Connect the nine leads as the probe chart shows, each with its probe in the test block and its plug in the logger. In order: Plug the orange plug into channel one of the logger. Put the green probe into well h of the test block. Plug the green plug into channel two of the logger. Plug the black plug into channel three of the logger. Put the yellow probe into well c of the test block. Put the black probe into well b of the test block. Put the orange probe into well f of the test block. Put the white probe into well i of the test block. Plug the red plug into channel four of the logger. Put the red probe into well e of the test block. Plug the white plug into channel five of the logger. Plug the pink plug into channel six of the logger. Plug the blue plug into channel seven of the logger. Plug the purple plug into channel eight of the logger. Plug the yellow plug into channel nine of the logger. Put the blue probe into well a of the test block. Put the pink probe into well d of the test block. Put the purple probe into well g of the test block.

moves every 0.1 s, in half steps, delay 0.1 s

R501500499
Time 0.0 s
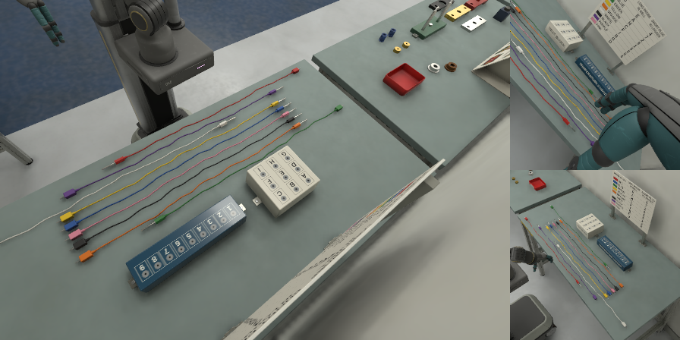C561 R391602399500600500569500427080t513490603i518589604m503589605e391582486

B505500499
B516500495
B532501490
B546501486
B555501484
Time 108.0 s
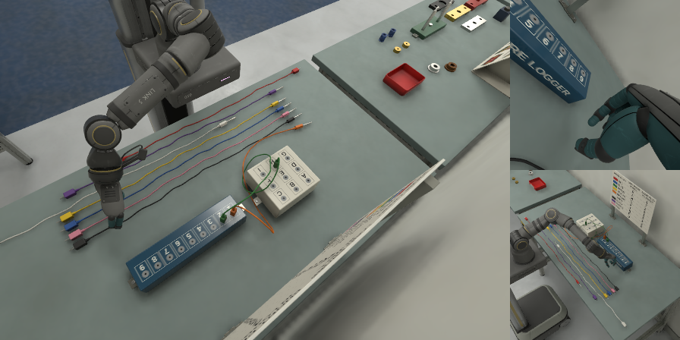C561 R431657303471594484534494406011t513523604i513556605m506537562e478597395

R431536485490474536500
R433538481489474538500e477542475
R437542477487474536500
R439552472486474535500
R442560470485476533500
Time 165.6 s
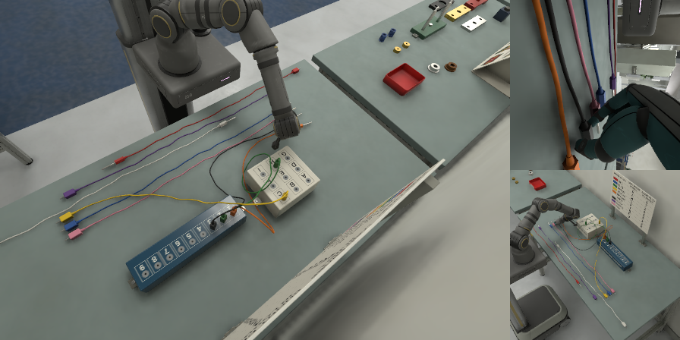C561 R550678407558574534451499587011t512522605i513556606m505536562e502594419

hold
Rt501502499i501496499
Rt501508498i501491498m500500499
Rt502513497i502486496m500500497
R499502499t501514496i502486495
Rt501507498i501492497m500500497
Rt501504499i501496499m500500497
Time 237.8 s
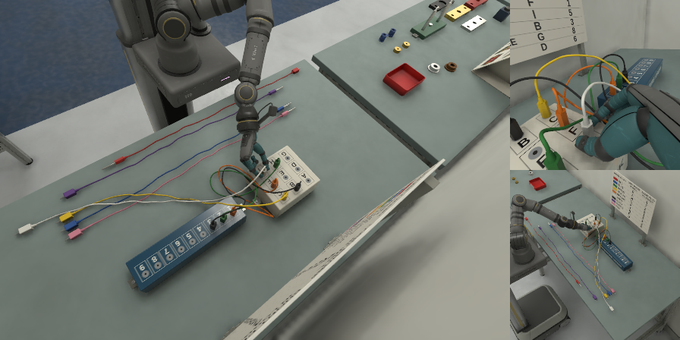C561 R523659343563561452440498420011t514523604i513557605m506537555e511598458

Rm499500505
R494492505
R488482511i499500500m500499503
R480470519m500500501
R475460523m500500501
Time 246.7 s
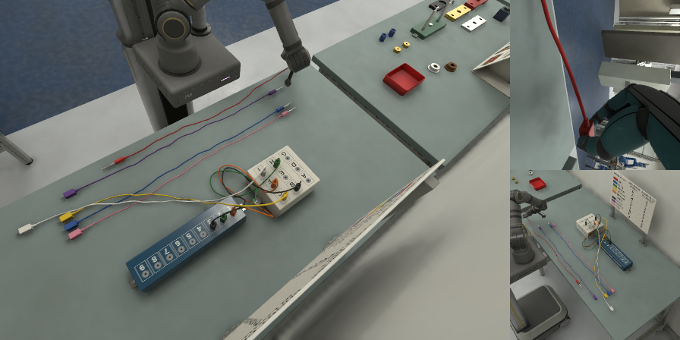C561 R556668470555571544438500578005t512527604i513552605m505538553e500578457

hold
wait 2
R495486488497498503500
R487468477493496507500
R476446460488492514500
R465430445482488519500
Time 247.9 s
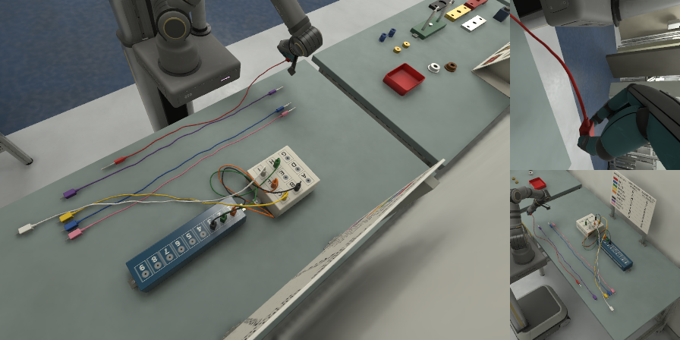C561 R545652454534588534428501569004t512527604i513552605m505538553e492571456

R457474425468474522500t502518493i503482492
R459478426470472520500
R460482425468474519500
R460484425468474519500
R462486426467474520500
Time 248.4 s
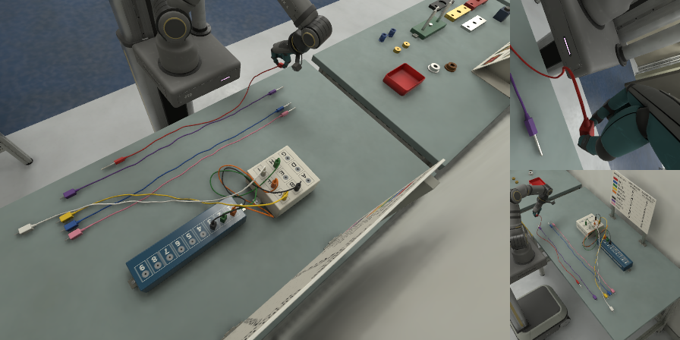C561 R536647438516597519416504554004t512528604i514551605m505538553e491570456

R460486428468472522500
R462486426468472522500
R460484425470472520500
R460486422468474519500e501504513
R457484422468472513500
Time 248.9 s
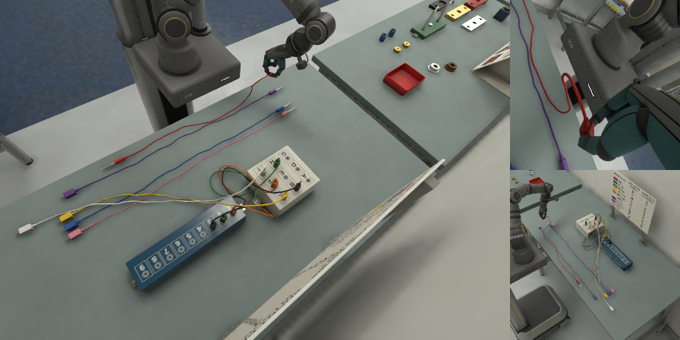C561 R528645423501600499407501537004t512528604i514551605m505538553e492571457

R456482421470470509500
R453480418470466503500
R451482415472464502500
R448484415472464499500
R445486417472464499500
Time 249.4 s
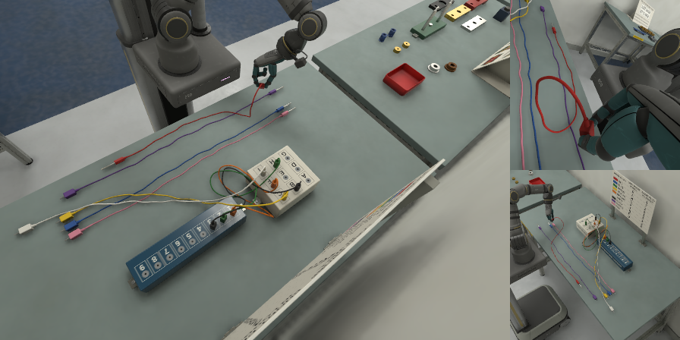C561 R519641406500598478401503514004t512528604i514551605m505538553e486567458

R448486417472464499500t504518493
R448486417472464499500
R448488415472464499500
R447492410472464499500
R444496407472464499500
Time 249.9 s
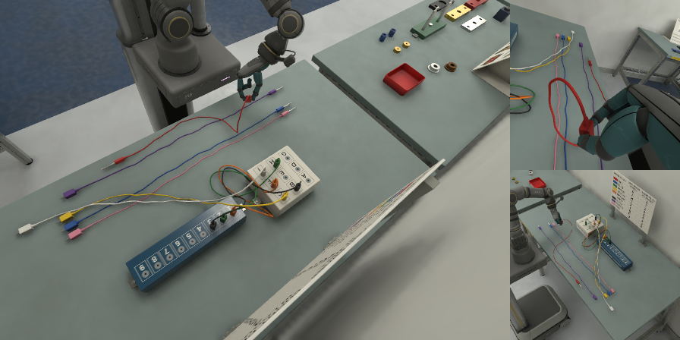C561 R508638388509592461401505489004t513528604i514551605m505538553e475561456

R444500405472464499500
R445502403472464499500e460486483
R448502403473464498500
R447506402479462498500
R446508400485462495500e485496487
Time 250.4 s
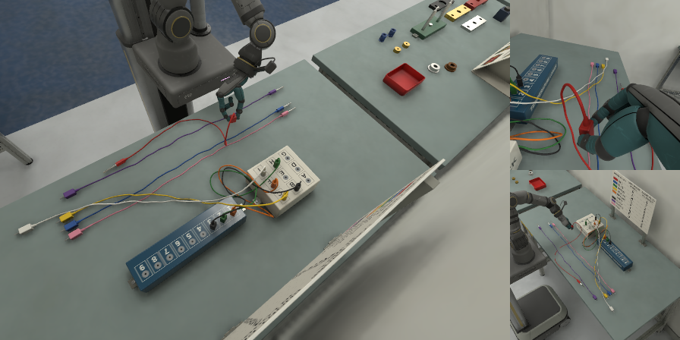C561 R498638368521583448407501464004t513528604i514551605m505538553e467558452

R444510396490462495500
R446508395492464494500
R444506393493464493500
R441508396493466493500
R437510394495464494500e583532463
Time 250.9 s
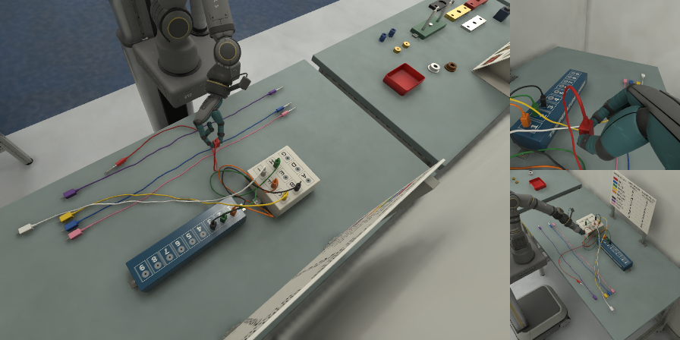C561 R487639347537579451419502441004t514528604i514551605m505538553e469558448

R439512393495464494500
R443514389493464496500e589554417
R449516386492462494500
R459520385492460494500
R473524386492460491500e527570371
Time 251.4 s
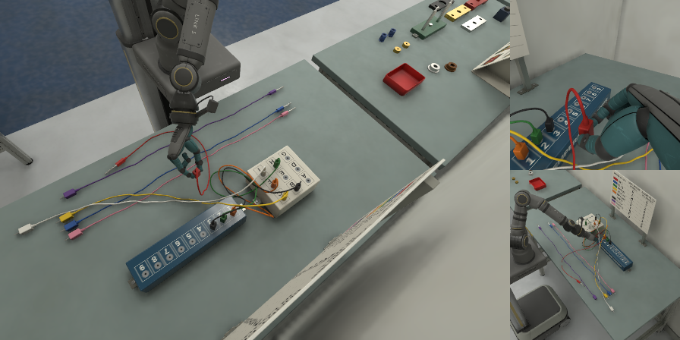C561 R477642326552575459437501423004t514528604i514551605m505538553e485568432

R491530388493462490500
R511536389493468487500
R526546396495474486500e494584394
R537554408496480484500
R535558435498486489500
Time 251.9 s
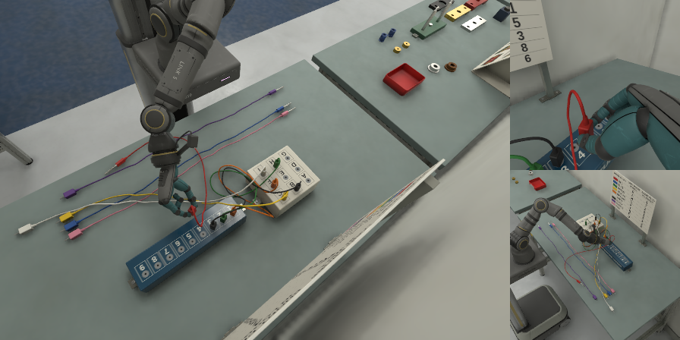C561 R480649304565570469455502411004t514528604i514551605m505538553e485583408

R527554461
R515538484
Rt501515495i502486495
Rt500509497i501492497
Rt500507498i500494498
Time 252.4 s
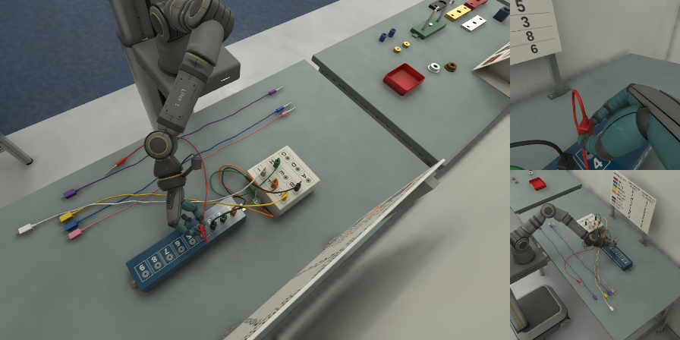C561 R483656300568568471458503409004t513528604i514552605m505538553e485590403

Ri500493498
hold
Rt500507498
hold
R503498497499494499500
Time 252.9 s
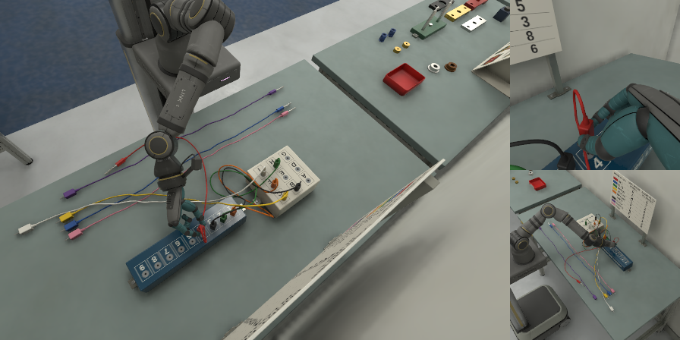C561 R483656300568567471458503409005t513527604i513552605m505538553e485590403

R504498496497488500500
R507498493497480500500
R506498492496474501500
R507498490496470501500e484522474
R506502492494468500500
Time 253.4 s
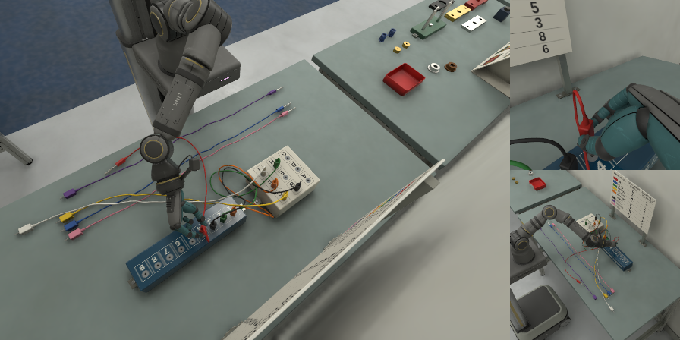C561 R485656299571567479471501404005t513527604i513552605m505538553e482592400

R506502492494468500500
R504502493494468500500
R506500495494470500500
R504504496496472501500
R503508497496480501500
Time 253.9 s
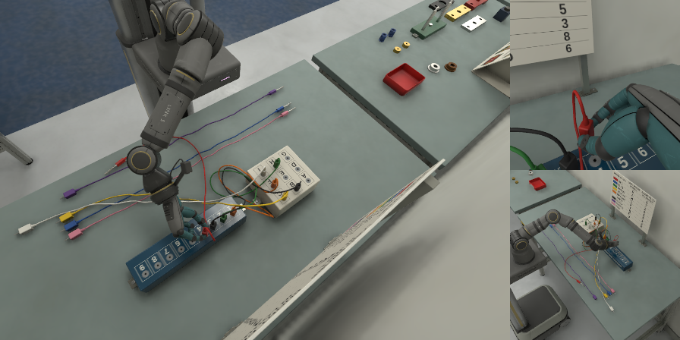C561 R486656298574567492492497400005t513527604i513552605m505538553e478597394

R501514499
R501514499
R501512499
hold
R500504500
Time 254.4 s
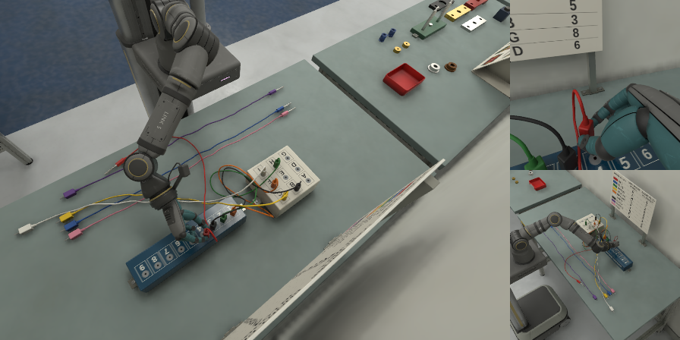C561 R486659297574567495497496400005t513527604i513552605m505538553e476600393

hold
hold
hold
R491500505500500497500
R484500509
R481502512499500496500
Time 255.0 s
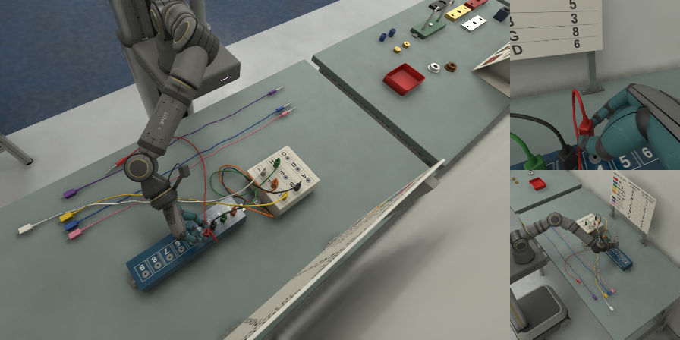C561 R486659298574567495497496400005t513527604i513552605m505538553e476599393

R484502509
hold
hold
R499500501
hold
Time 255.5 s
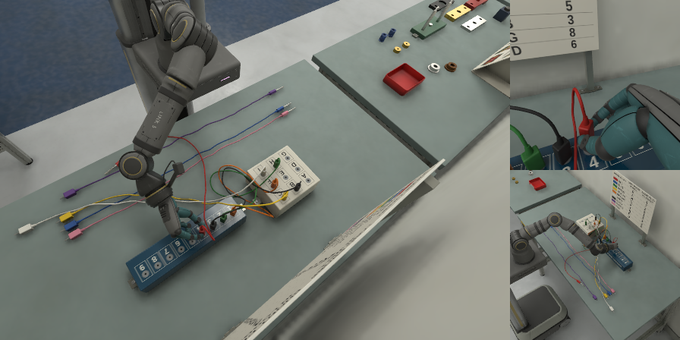C561 R483660299575566495497495400005t513527604i513552605m505538553e475599393

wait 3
R500502500
hold
R499506499t499507498
R499510499
R499512499
R500510500
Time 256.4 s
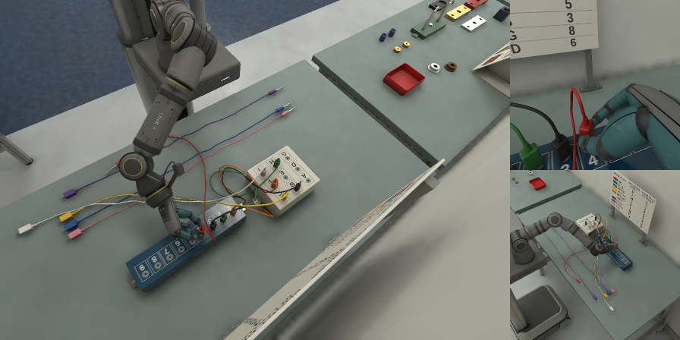C561 R483661299575566495497495400005t512527604i513552605m505538553e475600392

hold
hold
Rt500509497i502490497
Rt500511496i502488496
Rt501513495i503486495
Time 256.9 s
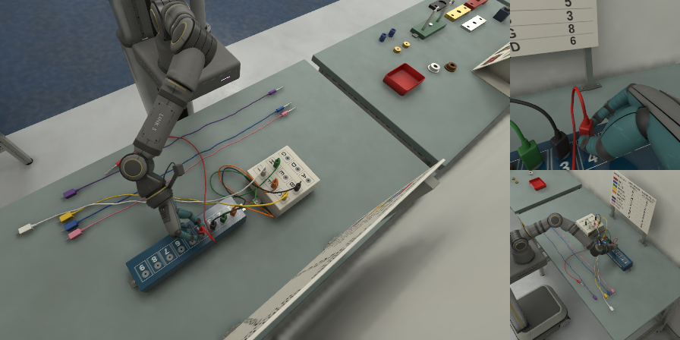C561 R483662299575565495497495400004t512528603i513552605m505538553e475600392

R501504499t502520492i504479491
R503508500t503527487i505472486
R504512502t502524489i505474488
R503516503t503527487i506472486
R503518503
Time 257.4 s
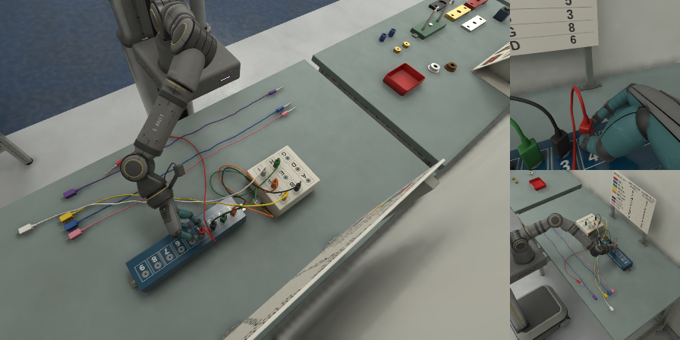C561 R484663300575565495497495400003t512529603i513551605m505538553e475600392

R501518501i505472485
R501518501
hold
hold
R503512500
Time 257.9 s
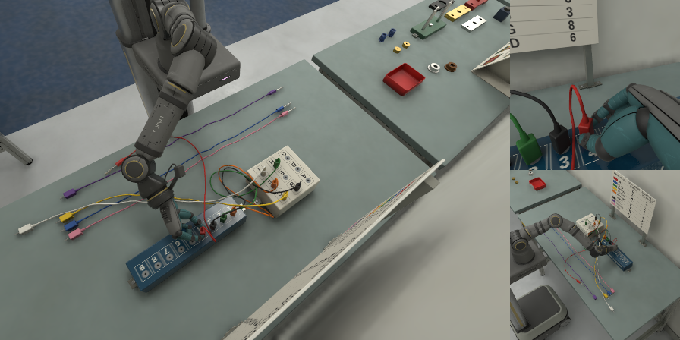C561 R483664300576565494497495400003t513529603i514552605m505538553e475601392

hold
hold
R503510500
R503512500
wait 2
R501504499
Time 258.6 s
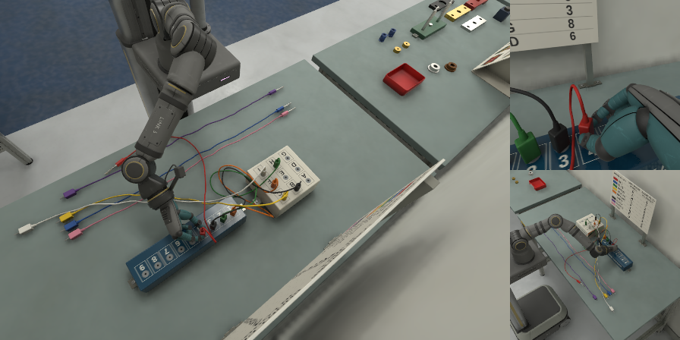C561 R483665300576565494497495400003t513529603i514552605m505538553e475601391

R500500497t501520492i503478490
R500498497t500507498i501492498
Rt500499500i500501500
R501500499
Rt500499500i500502500
Rt500499500i500502500
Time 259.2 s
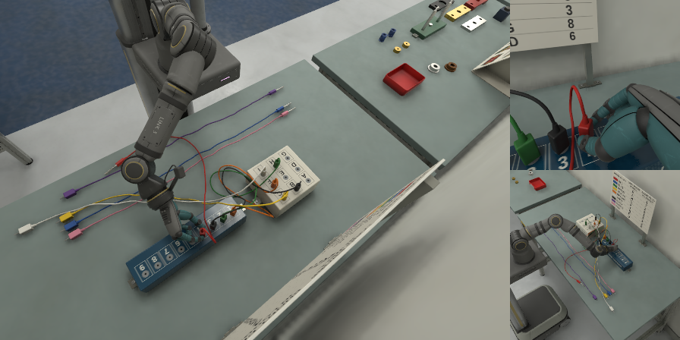C561 R483665299575566495497495400007t513526604i514554605m505538553e475601391

Rt500497500i500504500
Rt500497499i500502500
hold
Rt500498500m500499504
Rt500498501i499501500m500500505
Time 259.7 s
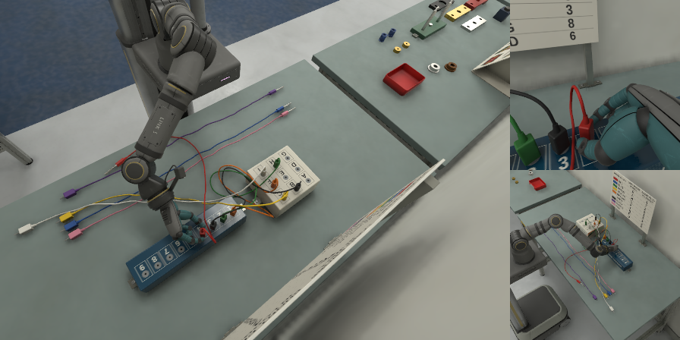C561 R484665299575566495497495400011t513523603i514557605m505537554e475601391

R493492501m500500505
R486482502t500499501m500500505e500496503
R474468502t500499501m500500502
R467458500m500500502
R462448500m500500502
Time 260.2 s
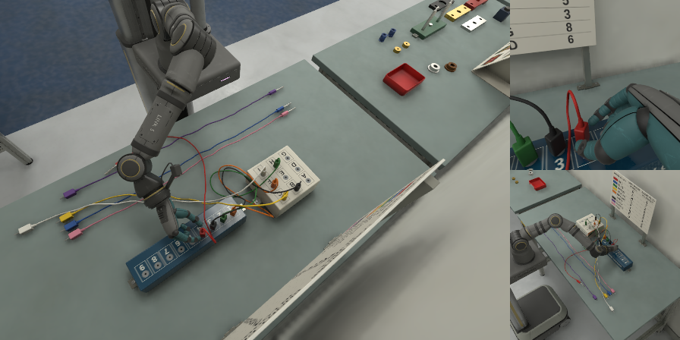C561 R480661300575566495497495400014t513521604i513558605m505537560e474600392

R459448500
R463454502
R472464502m500500501
R483478499
hold
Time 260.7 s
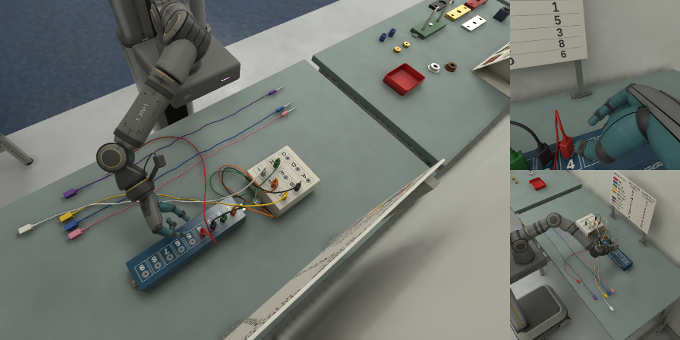C561 R474652300575566495497495400014t513521605i513558605m505537562e471596392

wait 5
R501500501
hold
hold
hold
R490500504500498506500
R477498508499494514500
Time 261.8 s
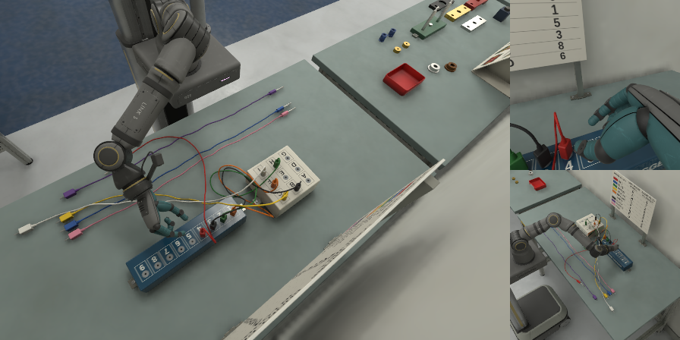C561 R474652300575566495497495400014t513521605i513558605m505537562e471596392

R457498515498490527500
R441498522497486535500t500501500
R433498527497484541500
R431496529497484544500t500501500i500499500e506494503
R432494530497484544500
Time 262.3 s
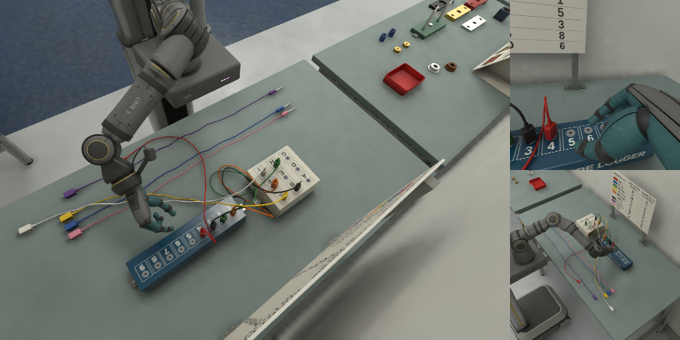C561 R463652304561579499506494400013t513521605i513558605m505537562e471594393

R435494530497484544500t500501500
R437496532497482544500
R439498532497482544500
R444498533497482544500i500499500
R449500536497484544500t500501500
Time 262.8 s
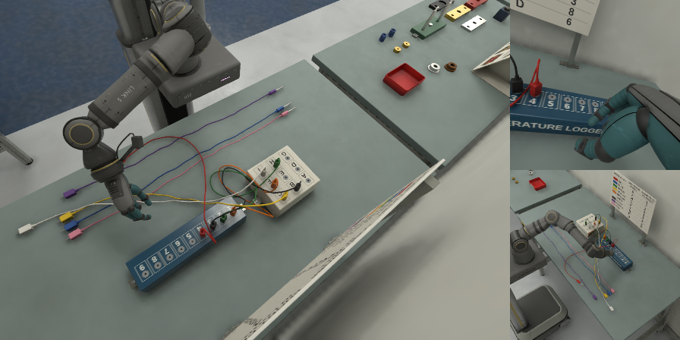C561 R449652310534594502520495402012t513522605i513557605m505537562e473592394

R455500539497484544500
R459502541496484545500e535498520
R459504544493482542500
R461506550487478539500
R466506554483476535500
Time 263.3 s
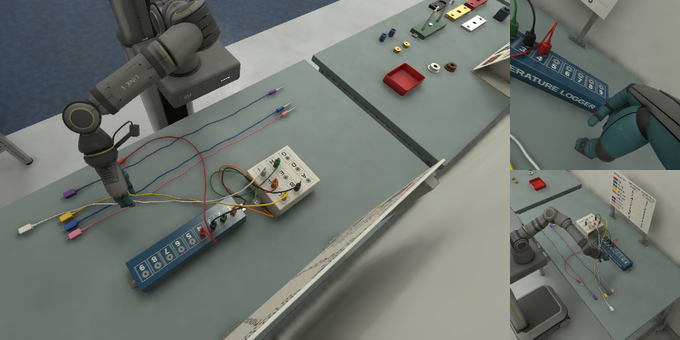C561 R439653318504600500532499405010t513523605i513556605m505537562e479591398

R470506558479474533500
R475512559478474532500
R478516559478474532500e532490528
R478520561479474533500
R477524563479474533500
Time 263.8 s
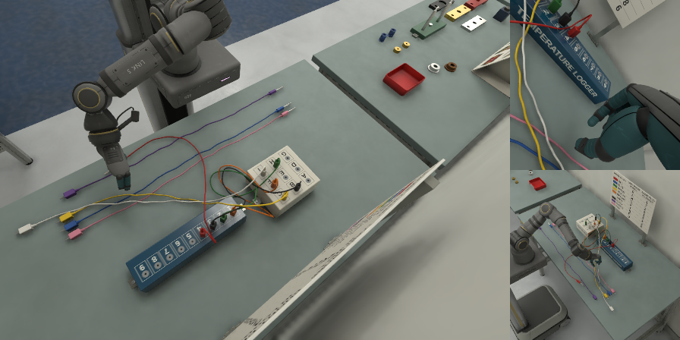C561 R433655329482597484549494413010t513523605i513556605m505537562e485588405

R478528564479474533500
R479532563478472532500
R479534563479472530500
R478534561479472530500e514524495
R475536559479474533500
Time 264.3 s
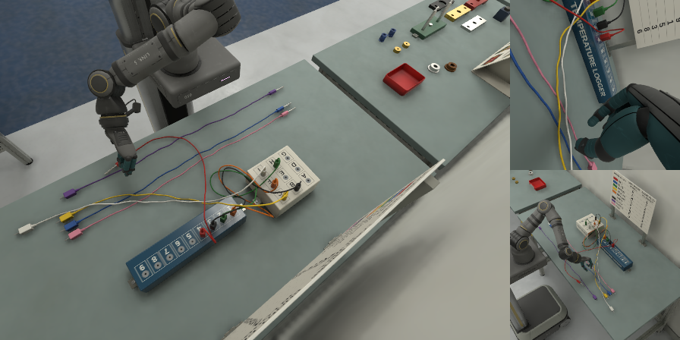C561 R428660342466587464566495425010t513523605i513556605m505537562e489589407

R471540557479474533500
R464548555481478529500
R457552554484480523500
R459556547490488515500
R468552536
